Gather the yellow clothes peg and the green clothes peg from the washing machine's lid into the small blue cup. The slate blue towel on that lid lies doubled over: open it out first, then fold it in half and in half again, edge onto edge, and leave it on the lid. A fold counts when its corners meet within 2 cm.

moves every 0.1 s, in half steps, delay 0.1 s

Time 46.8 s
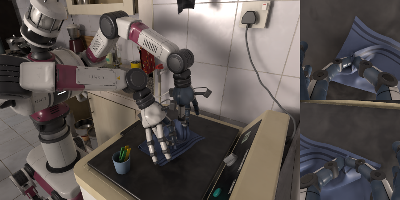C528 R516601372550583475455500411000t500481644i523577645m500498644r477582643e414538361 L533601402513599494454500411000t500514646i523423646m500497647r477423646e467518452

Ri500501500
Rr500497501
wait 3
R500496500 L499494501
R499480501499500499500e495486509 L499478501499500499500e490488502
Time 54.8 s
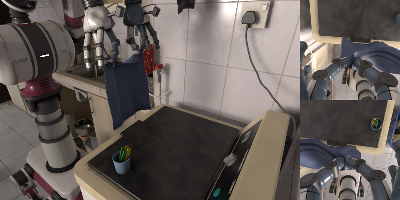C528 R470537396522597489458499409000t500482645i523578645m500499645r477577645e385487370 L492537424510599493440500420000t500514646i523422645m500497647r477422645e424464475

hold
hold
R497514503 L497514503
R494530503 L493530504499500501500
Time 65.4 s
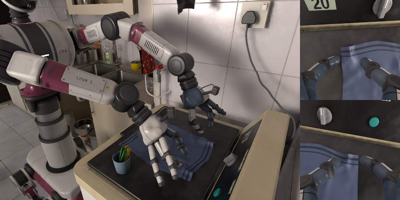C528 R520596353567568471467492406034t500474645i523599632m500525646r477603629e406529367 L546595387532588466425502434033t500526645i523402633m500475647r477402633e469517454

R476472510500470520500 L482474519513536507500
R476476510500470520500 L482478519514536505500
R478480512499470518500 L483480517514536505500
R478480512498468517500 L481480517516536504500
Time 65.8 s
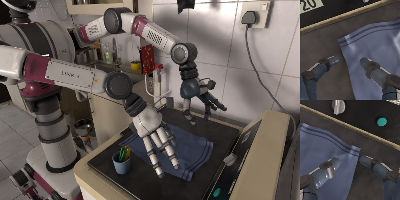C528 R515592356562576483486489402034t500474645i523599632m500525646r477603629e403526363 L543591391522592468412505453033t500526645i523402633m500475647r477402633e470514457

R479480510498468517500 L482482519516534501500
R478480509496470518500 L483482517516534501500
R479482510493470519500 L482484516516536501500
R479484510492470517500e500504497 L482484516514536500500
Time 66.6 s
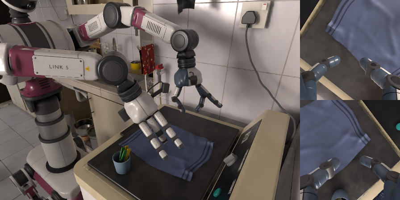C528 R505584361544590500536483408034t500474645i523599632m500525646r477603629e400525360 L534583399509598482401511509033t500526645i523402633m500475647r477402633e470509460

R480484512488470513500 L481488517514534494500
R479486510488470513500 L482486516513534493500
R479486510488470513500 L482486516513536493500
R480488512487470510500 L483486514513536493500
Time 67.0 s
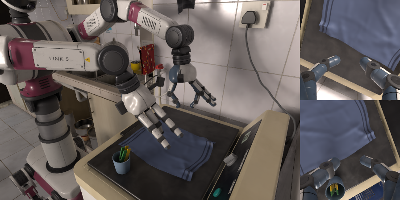C528 R501581363536593501557479420034t500474645i523599632m500525646r477603629e400522361 L530581402511599488407514535033t500526645i523402633m500475647r477402633e467502461

R480488512487472510500 L483488514511532491500
R483490509489476509500 L485490513508528491500
R487492507490480507500 L487492510506524494500
R490494504493484504500e496496499 L492494509504518496500
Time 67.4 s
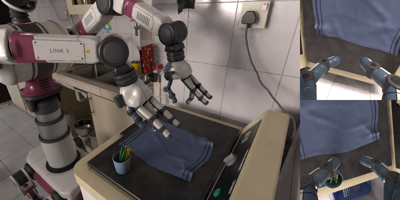C528 R497579365530595499571477434034t500474645i523599632m500525646r477603629e400519362 L527578405515599492418517555033t500526645i523402633m500475647r477402633e464497462

R493496504494490503500e494500497 L494498506503510497500
R496498501 L497498503501506499500
R499498501500498500500
hold
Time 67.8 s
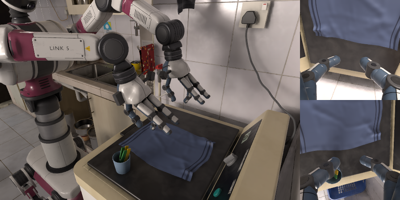C528 R496578366529596498575476438034t500474645i523599632m500525646r477603629e400519361 L526578406516598492422517560033t500526645i523402633m500475647r477402633e463495463

R501500499500500500500 L500500500
hold
hold
R500504503 L500504500
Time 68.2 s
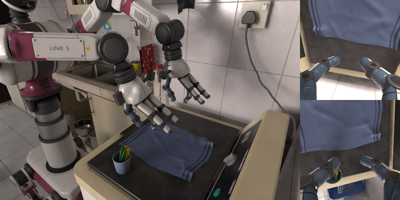C528 R496578366529596498575476438034t500474645i523599632m500525646r477603629e400519361 L526578406516598492422517560033t500526645i523402633m500475647r477402633e463495463

R501518501e503486511 L501518499501500501500e500514494
R501536499e506480520 L501536499e501528490
R501550496501500501500e509488520 L501552499e503536489
R501562499e512500517 L501562499501500501500e505538489
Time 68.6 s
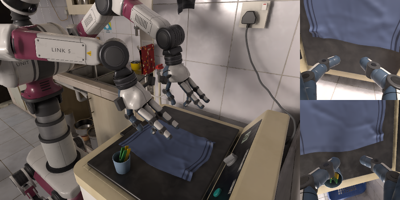C528 R496585366529596499575477438034t500474645i523599632m500525646r477603629e401517364 L527585406515599493422516560033t500526645i523402633m500475647r477402633e464500461

R501552499e512506514 L501552499e505532489
R500538500e509506508 L500538500e504524493
R499536499e510506507 L500536500e503522494
R499540499e510508507 L500540500e504524493
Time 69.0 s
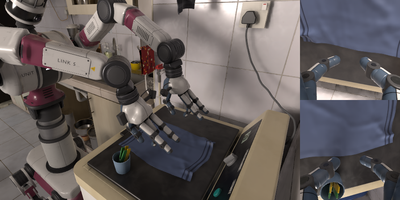C528 R496594366529596499575477438034t500474645i523599632m500525646r477603629e403518366 L527594406515599493422516560033t500526645i523402633m500475647r477402633e465505460

R500540500e512504511 L501540499e504522493
R499528501e509498517 L499530501e501516496
R497510503499500499500e505490521 L497510503499500499500e496506499
R499496501e502486521 L499496501
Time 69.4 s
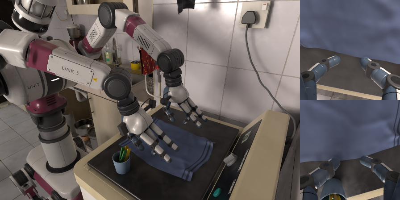C528 R496602366529596499575477438034t500474645i523599632m500525646r477603629e405519368 L527601406515599493422516560033t500526645i523402633m500475647r477402633e465509458

L499492501
R499496501
L499506501500500500500
L503508497
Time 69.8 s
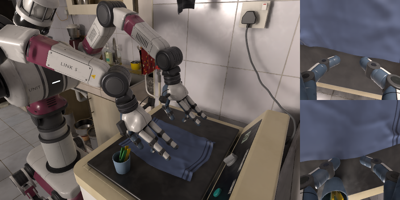C528 R496600366529596498575476438034t500474645i523599632m500525646r477603629e405516371 L526600406516598492422517560033t500526645i523402633m500475647r477402633e464508459

hold
R500500500501500501500 L500502500501500501500
R503506497503500506500 L501506499501500504500
R506514494506498508500 L506514494503498506500
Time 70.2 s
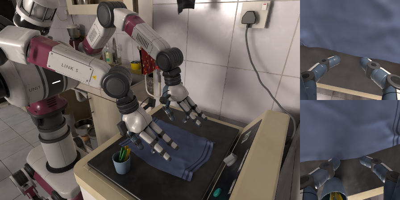C528 R496600366528596499575477438034t500474645i523599632m500525646r477603629e405517371 L526600406515599493422516560033t500526645i523402633m500475647r477402633e464509458

R508516494507498510500 L510516493503498508500
R508516491510498513500 L507520493504500510500
R511522491512496514500 L508524494504500513500
R510528493512496514500 L510528493504500510500
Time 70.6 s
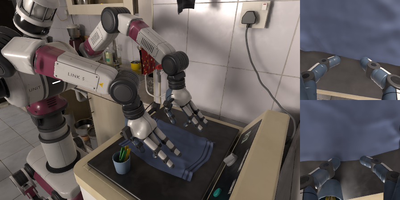C528 R498604364520598506578487438034t500474645i523599632m500525646r477603629e409524369 L528604405509600496420510560033t500526645i523402633m500475647r477402633e468514457

R508526494509498511500 L507528493503500508500
R503520497 L501522496
R501518499501500501500 L501516499
R499514499 L500512500500500500500
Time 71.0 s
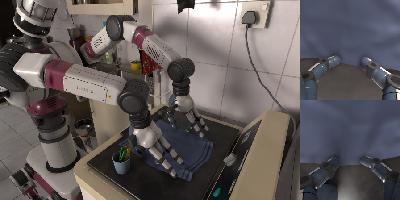C528 R499609363514598511579496439034t500474645i523599632m500525646r477603629e414534369 L529609404504600498420504560033t500526645i523402633m500475647r477402633e472521455

R500512500 L500512500
R501512499 L501512499
Rt500499501
Lt500502501
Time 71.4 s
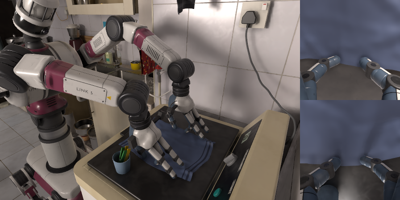C528 R498609364514598512579496439032t500475644i523599632m500525646r477603629e414535369 L529609404503600498420504560032t500525644i523402633m500475647r477402633e473522454

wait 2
R503510497t500503501i500503497m500495500 Lt500497501m500505500
R503508497 L501510499
Rt500504501m500495500 L501508499t500497501m500505500
Rt500504500m500495500 Lt500496501m500505500
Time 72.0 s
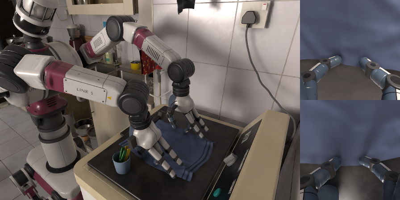C528 R498609364514598512579497439028t500476645i523599633m500522647r477603629e414536369 L529609404503600498420504560028t500524644i523402633m500478647r477402633e473522454

R503508497t500505500i500504496m500495500 L504506499t500496500m500505500
R503506497m500495500 Lt500496500m500505500
Rt500504500m500495500 Lt500496500m500505500
Rt500504500m500495500 Lt500496500m500505500
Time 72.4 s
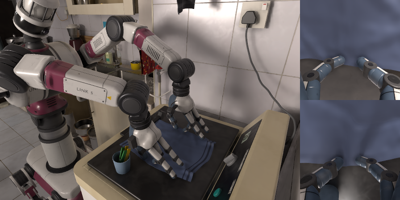C528 R498609364514598512579496439017t500481644i523598633m500516647r477603629e414535369 L529609404503600498420504560017t500519644i523402633m500485647r477402633e473522454

Rt500504501m500495500 L500506500t500496501m500505500
Rm500495500 Lt500497501m500505500
Rt500503501m500495500 Lt500496501m500505500
R501508499t500504500m500495500 Lt500496500m500505500
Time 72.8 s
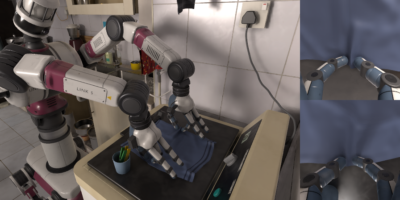C528 R499609364514598512579496439008t500484645i523598633m500511647r477603629e414535369 L529609404503600498420504560008t500515645i523402633m500489647r477402633e472521454

Rt500505500m500495500 L501508499t500496500m500506500
Rt500504500m500495500 Lt500496500m500506500
Rt500504501m500495500 Lt500496501m500506500
Rt500504501m500495500 L501508499t500496500
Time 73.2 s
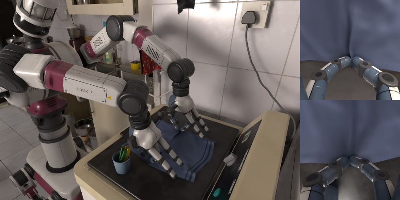C528 R498609364514598511579496439000t500489644i523598633m500505647r477603629e414535369 L529609404504600498420504560000t500511645i523402633m500495647r477402633e472521454

Rt500504500 Lt500496498m500509496
Rt500504498m500492496r500500501 Lt500482491i500498498m500528483r500498498
Rt500517492i500502498m500473484r500497503 L501508499t500472483i500501501m500542468r500501501
R501508499t500527483i500499501m500459468r500494505 Lt500467479i500504503m500546460r500504503
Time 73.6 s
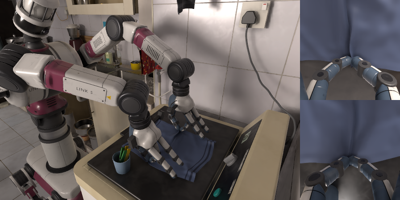C528 R498609364514598511579496439000t500491645i523598633m500504647r477603629e414535369 L529609404504600498420504560000t500511645i523403634m500496647r477403634e472521454

Rt500531479i500496503m500455461r500494505 Li500505504r500505504
Rt500529480i500495504m500456462r500494505 Li500505504m500545461r500505504
Ri500495504r500494505 Lt500472482i500505504m500542464r500505504
Ri500495504r500493505 Lm500542463
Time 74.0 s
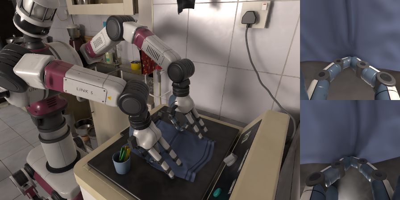C528 R498609364514598511579496439000t500494644i523593637m500503647r477595635e414535368 L529609404504600498420504560000t500507643i523409638m500499646r477409638e472521454

Rr500493505
Rr500493504
Rm500455461r500494504
R501504499t500523485i500503498m500461469r500498501 L501504499t500477486i500497498m500537470r500497498
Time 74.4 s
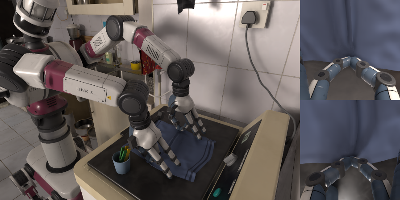C528 R498609364514598511579496439000t500494644i523588641m500503647r477587641e414535368 L529609404504600498420504560000t500507644i523412641m500498647r477412641e472521454

R503500497t500501497i500508494m500488490r500507495 L501500499t500498496i500496497m500510490r500496497
R503494497t500477501i500513490m500521499r500515489 L501494499t500522501i500490493m500478499r500490493
R501488499t500472502m500532500r500515489 L501488499t500525502m500468500
R503484503500500503500t500474502r500510492 L500482497500500503500t500526502i500492493r500492494
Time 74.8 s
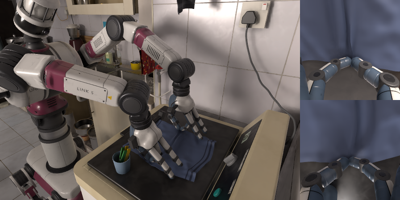C528 R499608363514598511579496439020t500479644i523597634m500517646r477598633e414534369 L529608403504600498420504560019t500520644i523407637m500483645r477407637e472521455

R507484504501498504500 L498484493500502506500i500495496
R513490504i500504497 L500490492500502506500i500496497r500496497
R513494504503500503500r500502498 L501492490500500506500r500496496
R509496503504500504500r500503497 L500494492500500506500i500496497r500496496
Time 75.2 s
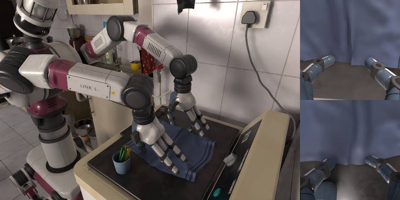C528 R501605364512599512580498440052t500464645i523601631m500534647r477600631e416537371 L529605402500600498420502561052t500536645i523404635m500466646r477402633e473522455

R506498503 L498500493i500496496r500496496
R504502501 Li500496496
hold
L500498500
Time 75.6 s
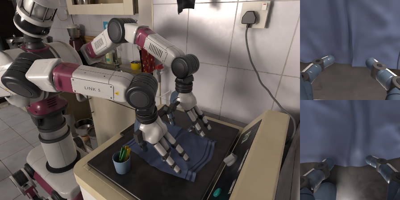C528 R502604364510598514580500440054t500463645i523603629m500535647r477600631e418541373 L529605401498600498420500561053t500537645i523402633m500465646r477398630e473523454

hold
hold
hold
hold
R501504499 L501504501499500501500
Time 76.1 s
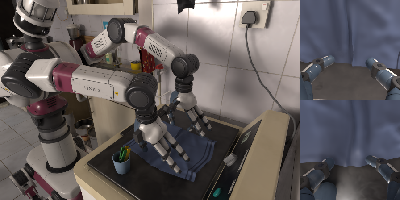C528 R502605364510598514580500440054t500463645i523603629m500535647r477600631e418541373 L529604401498600498420500561053t500537645i523402633m500465646r477398629e473524454

R503506497 L503508503
R504510499 L504512504
R504512499 L506514506
R503516497 L504516504
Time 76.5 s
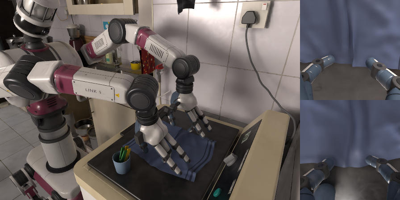C528 R502606364510598514580500439054t500463645i523603629m500535647r477600631e419543373 L529606401498600497420500561053t500537645i523402633m500465646r477398629e474524454

R503516497 L503518503
R501514499 L501516501
R500512500 L501512501
R500508500
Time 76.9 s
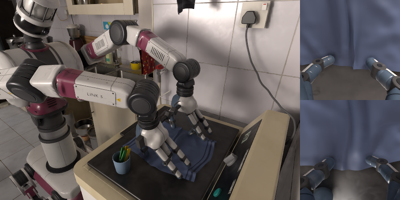C528 R503609363510598514580500440054t500463645i523603629m500535647r477600631e419545373 L530609402498600497420500561053t500537645i523402633m500465646r477398629e475526454

L499504501
R500504500
hold
hold
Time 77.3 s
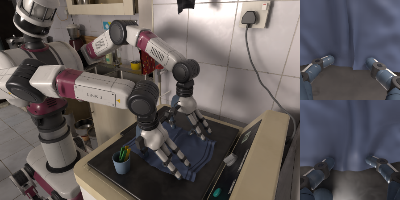C528 R503609363511598514580500440054t500463645i523603629m500535647r477600631e419545373 L530609402498600497420500561054t500537645i523402633m500465646r477398629e475525454

Lm500500501
R501506499 L500506500
hold
L500508500
R500506500
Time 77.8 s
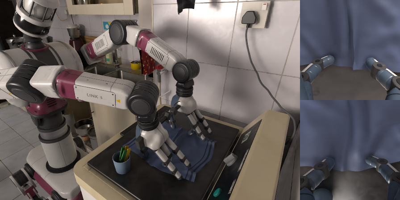C528 R503609363511598514580500440054t500463645i523603629m500535646r477600631e419546373 L530609402498600497420501561054t500536645i523402633m500465647r477398629e475525454

Lt500500501
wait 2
Rt500505500m500495500r500502498 Lt500495500i500495496m500505500
hold
L500506500t500495500
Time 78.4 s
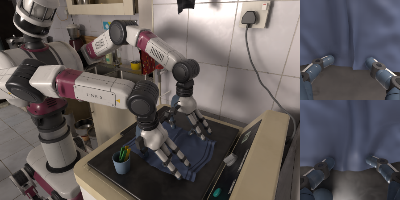C528 R503609363511598514580500440054t500464645i523603629m500535646r477600631e419546373 L530609402498600497420500561053t500536645i523402633m500465647r477398629e475526454

Rt500505500m500495500 Lt500495500m500505500
R503506500t500505500m500495500 Lt500495500m500505500
Rt500505500 Lt500495500m500505500
Rt500505500m500495500 Lt500495500m500505500
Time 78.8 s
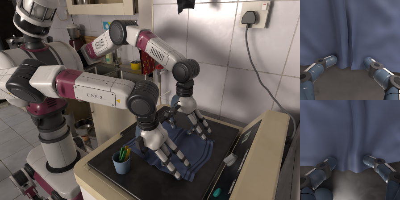C528 R502609363510598514580500439045t500467645i523603629m500530646r477600632e419546373 L529609402498600497420500561043t500532645i523399630m500470646r477398629e475526454

Rt500506499m500496500 Lt500495500m500505500
Rm500496500 Lt500494500m500505500
Rt500506500m500496501 Lm500504500
Rm500496500 Lt500495500m500504500
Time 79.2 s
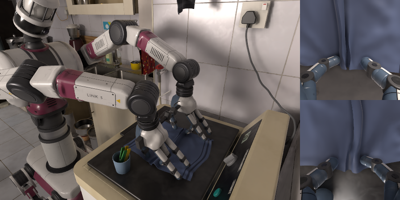C528 R502609364510598514580500440037t500471645i523603629m500525646r477600632e419546373 L529609402498600497420500561033t500527645i523398630m500476646r477398629e475526454

Rt500504500m500496500 L503508500t500495500m500504500
Rt500505500m500495500 Lt500495500m500504500
R503508500t500505500 L501506499t500495500m500504500
Rt500505500m500496500 L501506499t500495500m500504500
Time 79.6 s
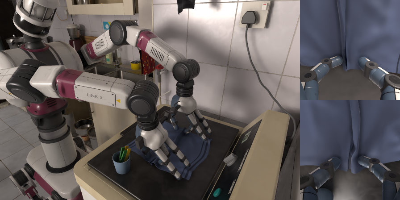C528 R502609364510598514580500440029t500474645i523603629m500521646r477600632e419546373 L530609402498600497420500561024t500522645i523398630m500480646r477398629e475526454

Rt500505500m500496500 Lt500495500m500504500
Rt500505500m500496500 Lt500495500m500504500
R503506497t500505500m500496500 L501508499t500496500m500504500
Rt500505500m500496500 Lt500496500m500504500
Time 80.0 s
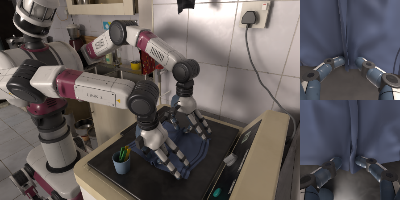C528 R502609364510598514580500440021t500477645i523603629m500516646r477600632e420546373 L529609402498600497420500561014t500517645i523398630m500485646r477398629e475526454

R503508497t500506500m500496500 Lt500496500m500504500
Rt500506500m500495500 Lm500504501
R504508499m500495500 Lt500496501m500504501
Rt500506499m500495500 Lm500505500
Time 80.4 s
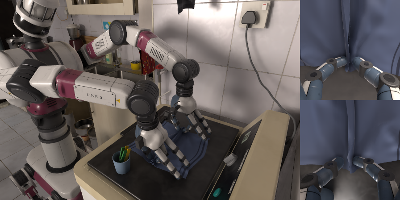C528 R502609364510598514580501440013t500481645i523603629m500512646r477600632e419546373 L529609402498600497420500561007t500513644i523398630m500488646r477398629e475526454

R504506499t500506499m500495500 L501508499t500495500m500501500
Rt500506500m500495500 Lt500493497m500512495r500501501
Rt500505500m500495500 Lt500481490i500502502m500530483r500503503
R503508497t500505500m500495500 L503506500t500472483i500505504m500541470r500506505
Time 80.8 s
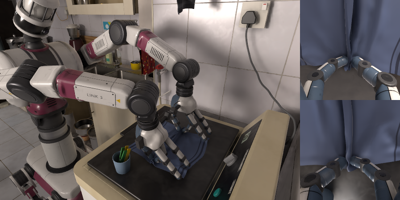C528 R502609364510598514580500440003t500486645i523603629m500506647r477600632e420546373 L530609402498600497420500561002t500510645i523398630m500491647r477398629e475526454

R501508499t500506500m500494500 Lt500470480i500508506m500543466r500506505
R501508499t500506499 L503506500i500507505r500506505
R501508499t500508497i500499501m500488495 L501506499i500507505m500543467r500506505
Rt500521489i500495504m500470481r500500499 L501508499t500471481i500507504r500507505
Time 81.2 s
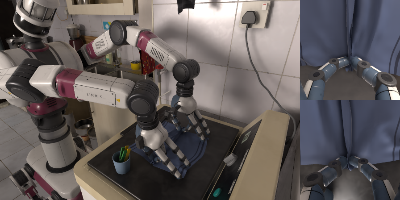C528 R502609364511598514580500439000t500487646i523603629m500505648r477600632e419545373 L530609402498600497420500561000t500510644i523406636m500492646r477404635e475526454

R501508499t500532481i500494505m500457465r500497502 Li500507504r500507504
Rt500535478i500494505m500454460r500494504 Li500507504r500506504
Ri500494505r500495504 Li500507504r500507504
Ri500494505r500497502 Li500507504r500507504
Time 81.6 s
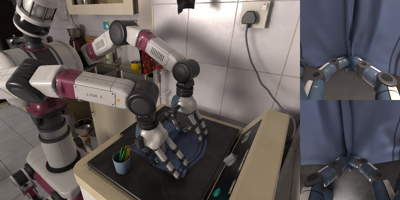C528 R502609363511598514580500439000t500487646i523597633m500504647r477593637e419546373 L530610402498600497420500561000t500510644i523414641m500492646r477412640e475526454

Ri500493505 Li500506503r500504502
Ri500493504r500499501 Lr500503502
R501506499i500496503r500497502 L501506499i500503501r500503501
R501496499499500499500i500495503r500496502 L501496499499500499500r500502501
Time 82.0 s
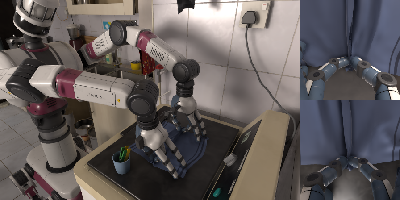C528 R502609364511598514580500440000t500487646i523589640m500504647r477590639e419546373 L530610402498600497420500561000t500510644i523421645m500492646r477418643e475526454

R501484499497500497500i500495503r500498501 L501484499497500497500
R500468500496500496500i500498501r500498501 L501466499497500494500r500502501
R499454501494500494500t500530483i500498501m500459469r500496502 L500452500496500493500r500502500
R503446500494502492500t500525487i500496502m500466477r500494503 L504444499496498490500
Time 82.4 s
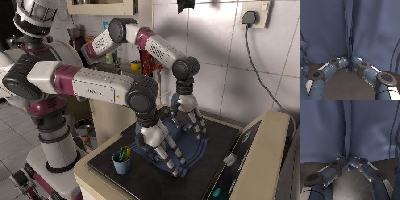C528 R503606363512599512580498440000t500487646i523585642m500504647r477586641e418541373 L530606402500600496420502561000t500510644i523423645m500492646r477420644e474523455

R507442496493502490500t500519491m500474485r500494503 L507440496494498489500r500501500
R510438493493502490500r500496502 L510438493494500489500
R511438491493502487500r500497501 L511436491493500487500
R514442491491502486500i500499500 L517440488493500485500
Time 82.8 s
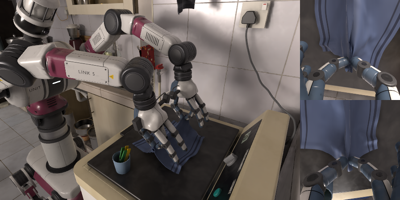C528 R504593362519598506578489439000t500487646i523581644m500504648r477580644e415532374 L531593401507599491421511560000t500510644i523423645m500492646r477422645e470515458

R515446490490504487500 L518446487493500485500
R518454490491504489500i500499500r500499500 L515456487493500487500
R515464490493502490500i500498501 L514464488493500490500
R511476491494500492500 L513476490496500493500
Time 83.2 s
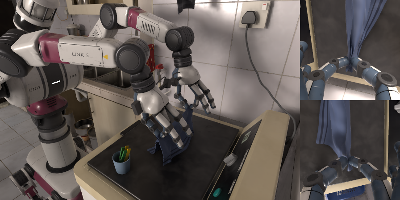C528 R507581360528596500575478438000t500487646i523580644m500504648r477578645e413526376 L535581398518597486422523559000t500509644i523423645m500492646r477422645e467510459

R507484493497500494500 L510484493497500494500
Ri500499500
L501498499
hold
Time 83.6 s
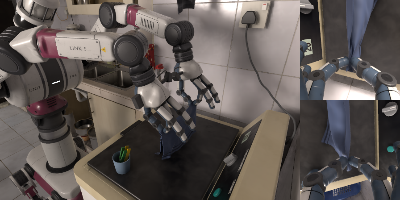C528 R509577359532595497574473439000t500487646i523578645m500504648r477577645e413525376 L537577397522596483423527558000t500509644i523423645m500492646r477422645e466509459

hold
hold
hold
hold
